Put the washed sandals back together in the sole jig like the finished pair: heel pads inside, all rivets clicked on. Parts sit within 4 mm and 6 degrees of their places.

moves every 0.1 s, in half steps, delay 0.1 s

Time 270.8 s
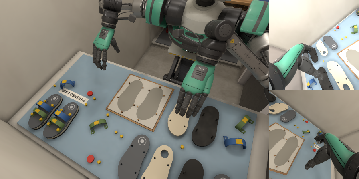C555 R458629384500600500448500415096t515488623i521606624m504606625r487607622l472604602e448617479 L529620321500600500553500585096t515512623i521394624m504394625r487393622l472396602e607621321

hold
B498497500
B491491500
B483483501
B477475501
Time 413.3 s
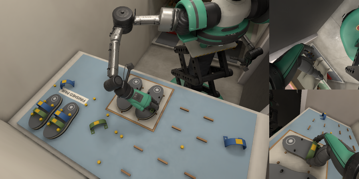C555 R495672349515596525587499451075t516504625i523595627m507594625r490543556l478542550e473610426 L664737465464561570418443507096t515512623i521394624m504394625r487393622l472396602e638661509

Rt497512500i500498501m499488500
hold
hold
R500504498
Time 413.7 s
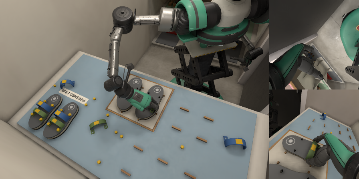C555 R496672349515596525587499451075t516504625i523594628m506593626r490543556l478542550e473610426 L664737465464561570418443507096t515512623i521394624m504394625r487393622l472396602e638661509

R500506498
Ri501500500m500489499
hold
hold
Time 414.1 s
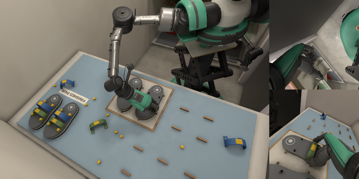C555 R496673349515596525587499450075t516504625i524594628m507593626r490543556l478542550e473610426 L664737465464561570418443507096t515512623i521394624m504394625r487393622l472396602e638661509

hold
R498504500
R498508498
hold
hold
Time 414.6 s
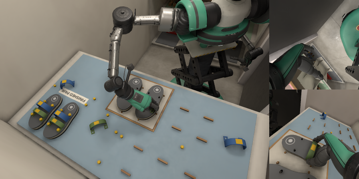C555 R496673349515596525587499450075t516503625i524594628m507593626r490543556l478542550e473610426 L664737465464561570418443507096t515512623i521394624m504394625r487393622l472396602e638661509

hold
Rt498507500m500495500
Rt499500500m500499500
Rt500499500i500501500m500501500
Rt500499500i500502499m500502500
Rt500498500m500502500
Rt499498500i500501500m500503500
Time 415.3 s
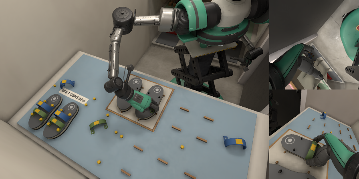C555 R495674348515596525587499450079t517501625i524595627m507595626r490543556l478542550e473610426 L664737465464561571418443507096t515512623i521394624m504394625r487393622l472396602e638661509

Rt499491500i500505499m499507500r500499504l500499503
Ri500507499
Ri499506498r500498507l501498506
Ri499505498r500499504l500499503
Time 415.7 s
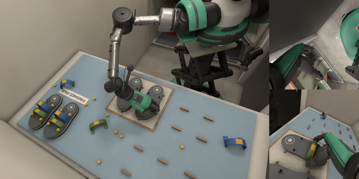C555 R495674348515596525587499451095t516492624i524602626m506602626r490541560l478540554e473610426 L664737465464561571418443507096t515512623i521394624m504394625r487393622l472396602e638661509

Rt499499500
Ri500501500r500500502l500500502
Ri500498501
Rr500500502
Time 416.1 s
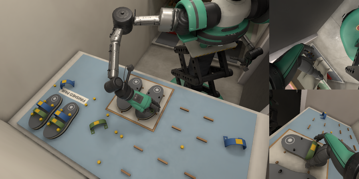C555 R495674348515596525587499451096t515491624i524604625m506602626r490541564l478540557e473610426 L664737465464561571418443507096t515512623i521394624m504394625r487393622l472396602e638661509

Rr500500502l500500502
R500496500
R500488500l501500501
R500478500
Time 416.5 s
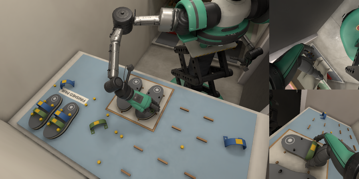C555 R495673348515596525587499451096t515491624i523602626m506602626r490541566l478540559e473610426 L664737465464561571418443507096t515512623i521394624m504394625r487393622l472396602e638661509

R502466500
R506460497
R513456493
R528462483498498500500
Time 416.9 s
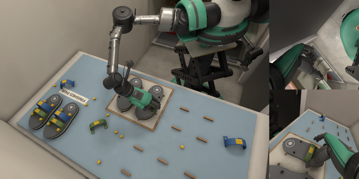C555 R497665348515596525587499450096t515491624i523602626m506602626r490541566l479540559e473610427 L664737465464561571418443507096t515512623i521394624m504394625r487393622l472396602e638661509

R547474473496494502500
R565486463494490503500
R575494459492490503500
R582498457492490503500
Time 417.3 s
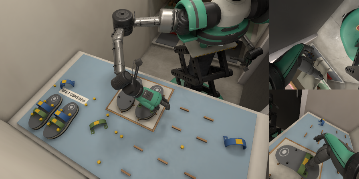C555 R509661340512597522590499456096t515491624i523602626m506602626r490541566l479540559e473612420 L664737465464561571418443507096t515512623i521394624m504394625r487393622l472396602e638661509

R583500460492490503500
R583500460492490503500
R582500457492492501500
R582502457492492501500
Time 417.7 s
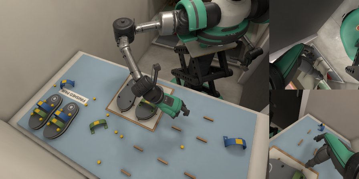C555 R527661331508598517593498463096t515491624i523602626m506602626r490541566l479540559e475616409 L664737465464561571418443507096t515512623i521394624m504394625r487393622l472396602e638661509

R582502455492490503500
R584500456492490503500
R584500458490490503500
R582502457490492503500e532516435
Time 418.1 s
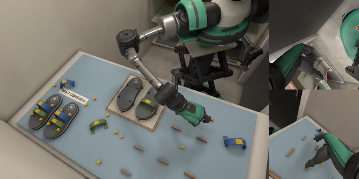C555 R544662322505599512595499470096t515491624i523602626m506602626r490541566l479540559e480622394 L664737465464561571418443507096t515512623i521394624m504394625r487393622l472396602e638661509

R580504455492492503500
R580502455492490503500
R580500457492490503500
R579498459490490503500
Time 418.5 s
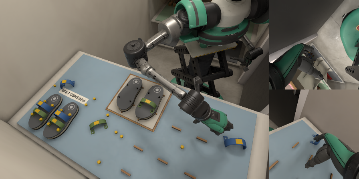C555 R562662312502600506597500477096t515491624i523602626m506602626r490541566l479540559e489625380 L664737465464561571418443507096t515512623i521394624m504394625r487393622l472396602e638661509

R581500459490490503500
R577506461492492503500
R567512464494494501500
R554518470496496502500
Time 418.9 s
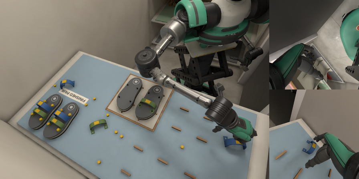C555 R578664303500600501598500483096t515491624i523602626m506602626r490541566l479540559e502628368 L664737465464561571418443507096t515512623i521394624m504394625r487393622l472396602e638661509

R539526476
R526530483
R515530490
R508524497e504502500
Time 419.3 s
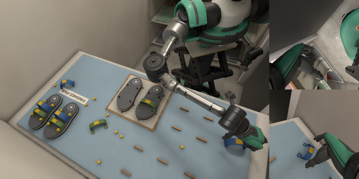C555 R584670299499600500599501484096t515491624i523602626m506602626r490541566l479540559e508630364 L664737465464561571418443507096t515512623i521394624m504394625r487393622l472396602e638661509

R502518498
R500510500
hold
hold
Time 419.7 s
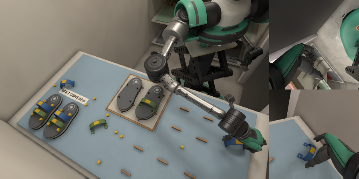C555 R585672299499600500599501483096t515491624i523602626m506602626r490541566l479540559e508630364 L664737465464561570418443507096t515512623i521394624m504394625r487393622l472396602e638661509

hold
R498504500
R498510502t500501501i500499500m500499500
R498520502t500505501
R498524502t500503501
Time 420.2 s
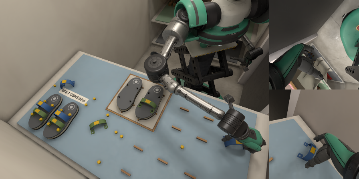C555 R584674299499600500599501483095t515491624i523601626m506602626r490541566l479540559e508631365 L664737465464561571418443507096t515512623i521394624m504394625r487393622l472396602e638661509

R498524502
R500520502t500505501i500497501m500497500r500500499l500500499
R502516502t500499500i500499500m500501500r500500501l500499500
R502516500t500501500i500498500m500499500r500500499
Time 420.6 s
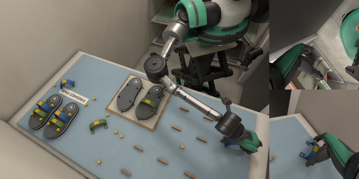C555 R584679300499600500599501483088t515497626i523600626m506600626r490541565l479540559e508633365 L664737465464561571418443507096t515512623i521394624m504394625r487393622l472396602e638661509

R502512500t500497499i500501499m500499500r500500501
R500508500t500499500i500501500m500499500
R500504500t500506501i500497501m500496500r500500499l500501499
Rt500501500i500499500m500500499r500499500l500501500
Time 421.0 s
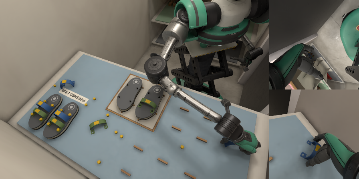C555 R584681300499600500599501483090t515495625i523600626m506600626r490540566l479539559e508634365 L664737465464561571418443507096t515512623i521394624m504394625r487393622l472396602e638661509

Rt500505501i500497500m500498500r500500499l500500499
Rt500509501i500495500m500496500r500500497l500500497
Rt500499499i500499499m500498500r500500501l500500501
R498498500t500497499i500501500m500499500r500500501
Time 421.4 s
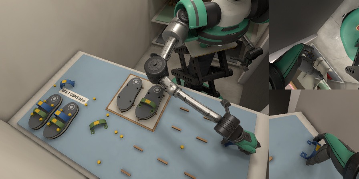C555 R584681300499600500599501483077t515503626i523594626m506596625r490540564l479539557e508634365 L664737465464561571418443507096t515512623i521394624m504394625r487393622l472396602e638661509

R498498498t500501500i500499500m500496500r500501500l501500500
R498498498t500510501i500494501m500493500r500500497l501500497
Rt500500499i500497500m500496500r500500501l500500501
Ri501498499m500495500
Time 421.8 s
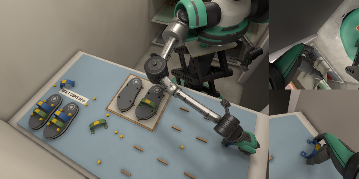C555 R584681299499600500599501483071t515505626i523592626m506591625r490540563l479539557e508634365 L664737465464561571418443507096t515512623i521394624m504394625r487393622l472396602e638661509

Rt500491498m501500500
Ri500497500m500501500
Rt500496500i500495500
Ri500495500
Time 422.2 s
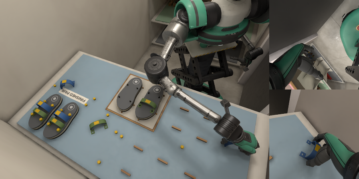C555 R584681299499600500599501483078t515497624i524590625m506591625r490540566l479539560e508633365 L664737465464561571418443507096t515512623i521394624m504394625r487393622l472396602e638661509

Ri500496500
Ri500495500
Ri500495500
Ri500495500
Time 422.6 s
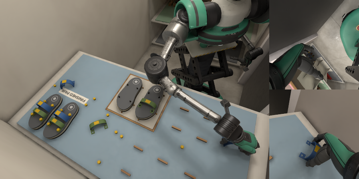C555 R584681299499600500599501483076t515496625i524583625m506591625r490540566l479539560e508633365 L664737465464561571418443507096t515512623i521394624m504394625r487393622l472396602e638661509

Ri500495500
R500498500t500502501i500499500m500499500
R500492500t500509502i500498500m500496500r500500498l500500498
R500484500t501516502i499495500m500493500r500500497
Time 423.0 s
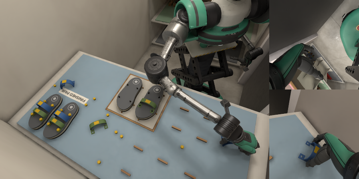C555 R584681299499600500599501483074t515496625i524582626m506590625r490540566l479539559e508633365 L664737465464561571418443507096t515512623i521394624m504394625r487393622l472396602e638661509

R496472502t501515501i499493499m500494499l501500497
R491460505t501512501i499491499m500496499r500500497
R482446512i499488498m500497499r500500497l501501498
R471442521500502500500t501511500i499488499r500500497l501500498
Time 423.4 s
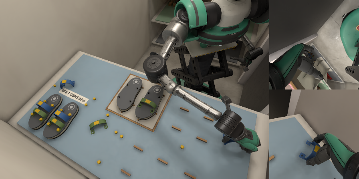C555 R582673300499600500599501483068t515500625i524583625m506584625r490540562l479540556e506631366 L664737465464561571418443507096t515512623i521394624m504394625r487393622l472396602e638661509

R460448529500504500500m500498500r500500497l500500498
R451462540500506500500e447476538
R440476549500508500500r500501497l500500498
R431486554502510500500
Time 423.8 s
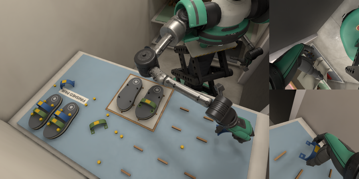C555 R572664308499600499598501479068t514500625i524582625m506584625r490540559l479540554e494626374 L664737465464561571418443507096t515512623i521394624m504394625r487393622l472396602e638661509

R429494558502512498500r500501498l500501498
R425498557502510500500
R423500555502510500500
R421500553502510500500t502513501r499501499l500501499
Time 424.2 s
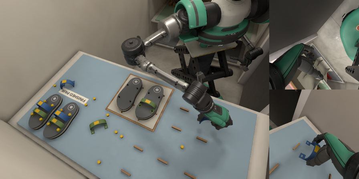C555 R556663320499600499596500471068t514500625i524582625m506584625r490541557l479541552e482622391 L664737465464561571418443507096t515512623i521394624m504394625r487393622l472396602e638661509

R421500555502510500500
R423498553502510500500
R423496553502510500500
R423496553502510500500
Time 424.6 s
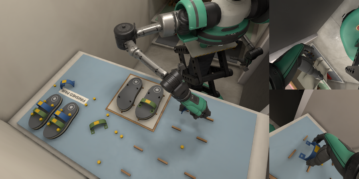C555 R539663332500600500593500464068t515500625i524582625m506583625r490542556l478542551e474615411 L664737465464561571418443507096t515512623i521394624m504394625r487393622l472396602e638661509

R425498555502510500500e489474591
R427500556502510500500
R427500554502512500500
R427502554502512500500
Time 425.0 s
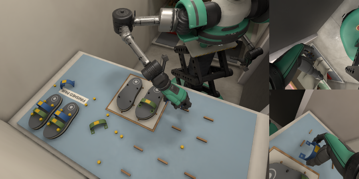C555 R523663344500600500590500456068t515500625i524582625m506583625r490542556l478542551e473610430 L664737465464561570418443507096t515512623i521394624m504394625r487393622l472396602e638661509

R428498548502510500500
R433500542502508500500
R439510535
R449522526
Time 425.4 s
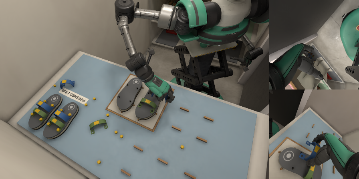C555 R509664353500600500587500451068t515500625i524582625m506583625r490542556l478542551e476607444 L664737465464561570418443507096t515512623i521394624m504394625r487393622l472396602e638661509

R463528520
R476528513
R487520507
R496510502
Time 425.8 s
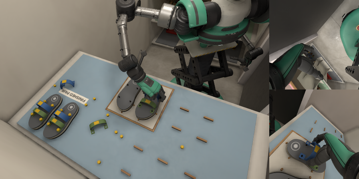C555 R503669356500600501587501451068t515500625i524582625m506583625r490542556l478542551e477607447 L664737465464561571418443507096t515512623i521394624m504394625r487393622l472396602e638661509

hold
hold
R498504498500504500500
R498508498
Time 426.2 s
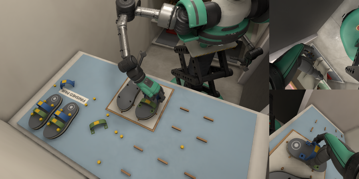C555 R503670356500600501587501450068t515500625i524582625m506583625r490542556l478542551e476607447 L664737465464561571418443507096t515512623i521394624m504394625r487393622l472396602e638661509

R498506500500504500500
hold
hold
hold
R502500498
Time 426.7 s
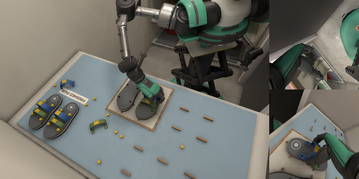C555 R502671356500600501586501449068t515500625i524582625m506583625r490542556l478542551e477607447 L664737465464561571418443507096t515512623i521394624m504394625r487393622l472396602e638661509

R502502498
R500504498
R500504500
hold
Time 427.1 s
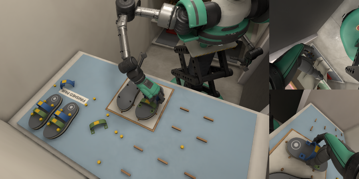C555 R503672356500600501586501449068t515500625i524582625m506583625r490542556l478542551e476607447 L664737465464561571418443507096t515512623i521394624m504394625r487393622l472396602e638661509

hold
R500500500
hold
hold
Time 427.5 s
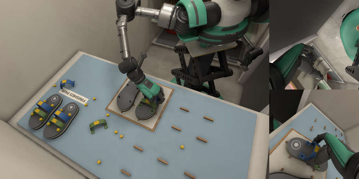C555 R503672356500600501586501449068t515500625i524582625m506583625r490542556l478542551e476607447 L664737465464561571418443507096t515512623i521394624m504394625r487393622l472396602e638661509

R500502500
R500504500
R500506500
R500506500
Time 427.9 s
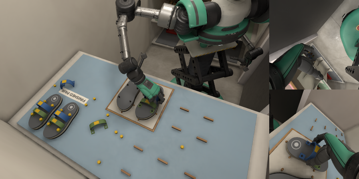C555 R503673356500600501586501449068t515500625i524582625m506583625r490542556l478542551e476607446 L664737465464561571418443507096t515512623i521394624m504394625r487393622l472396602e638661509

R500504500
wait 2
Rt501506501i499495500m500500501
Rt499500500i500500501m500499500
Rt500499500i500501500m500501500
Rt500499500i500501500m500502500
Rt500498500i500502499m500503499
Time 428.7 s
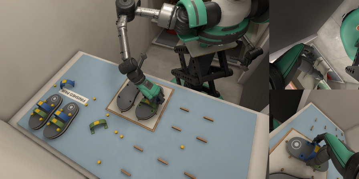C555 R503673356500600501586501449071t515497625i524584626m506584625r490542556l478542551e476607446 L664737465464561571418443507096t515512623i521394624m504394625r487393622l472396602e638661509

Rt500498500i500503500m500503500
Rt500492499i500512500m500513500r500499504l500499501
Rt500492499i500513501m500515501l501498505
Rt500495499i500511500r501497504l500499504
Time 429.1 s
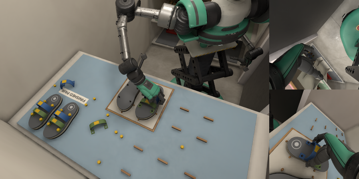C555 R503673356500600501586501449091t515490624i524595626m506597625r490541559l478540553e476607446 L664737465464561571418443507096t515512623i521394624m504394625r487393622l472396602e638661509

Rt501500500i500506500r500499505l500499503
Rt500503501l500500502
Rt500503501r500501503
Rr500500502l501500502
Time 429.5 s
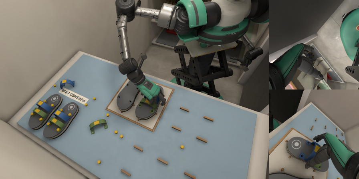C555 R503673356500600501586501449095t515491624i524601626m506601626r490540564l478540557e476607446 L664737465464561571418443507096t515512623i521394624m504394625r487393622l472396602e638661509

Rr500500502
Rl500500502
R500496500
R500490500
R500480500
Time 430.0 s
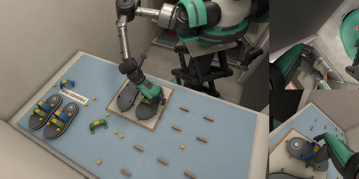C555 R502672356500600501586501449094t515492624i524601626m506601626r490540566l478540559e476607446 L664737465464561571418443507096t515512623i521394624m504394625r487393622l472396602e638661509

R502468498
R504458497
R506452497
R504454497
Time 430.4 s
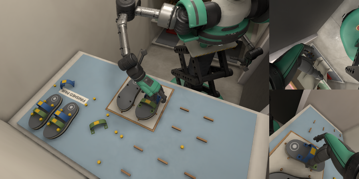C555 R503664355500600501586501449094t515492624i524601626m506601626r490540566l478540559e477607447 L664737465464561571418443507096t515512623i521394624m504394625r487393622l472396602e638661509

R500458496
R498470496
hold
hold
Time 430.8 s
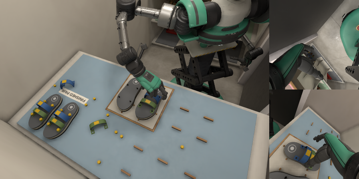C555 R503658355500600501586501449094t515492624i524601626m506601626r490540566l478540559e477606447 L664737465464561571418443507096t515512623i521394624m504394625r487393622l472396602e638661509

hold
Ri499500500m500499500
Rt500499500i497502499m499486499
Rt500497499i494503498m498458484
Rt500496499i493504498m500447461
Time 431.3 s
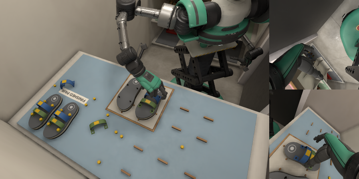C555 R503658355500600501586501449086t515491624i521602625m505582622r490540566l478540559e477606447 L664737465464561571418443507096t515512623i521394624m504394625r487393622l472396602e638661509

Ri494504499m501462454
Rm502485467
hold
Rm500499495
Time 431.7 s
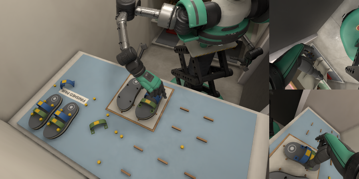C555 R503658355500600501586501449071t515488623i515605624m506544576r490540566l478540559e477606447 L664737465464561571418443507096t515512623i521394624m504394625r487393622l472396602e638661509

hold
R503500490500500498500t500505502i500498501m500500499l501499500
R509500475504504497500t500510503i500494502m500500499r500500499
R520500452509506493500t500501500i500498500m500501500r500501500
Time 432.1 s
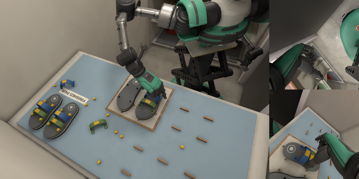C555 R504658352501600502585500448065t515493624i515602625m506543574r490540566l479539559e476607444 L664737465464561570418443507096t515512623i521394624m504394625r487393622l472396602e638661509

R528500431513510491500t500503500i500495501
R534502417515512492500t500506499i500491500m500500501r500500501
R536506414513512491500t500512500i500493499
R538512416509508493500t500511500
